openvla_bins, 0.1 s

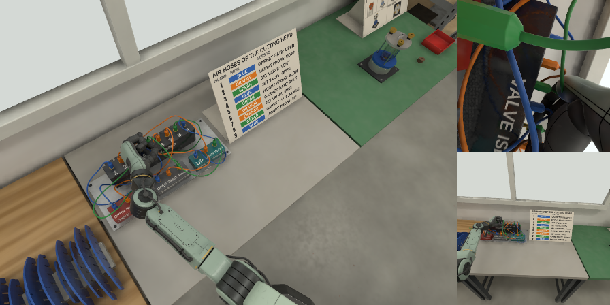R -276 -43 948, 34 -60 73, -87 -49 0, 0, tips 19 42 129, 24 68 131, 8 54 76, -13 52 67. Base. Camera 948, 7 -47 -88

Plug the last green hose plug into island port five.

128 128 128 128 128 128 0 128 128 128 128 128 128 128 128 128 128 128 128 128 128 128
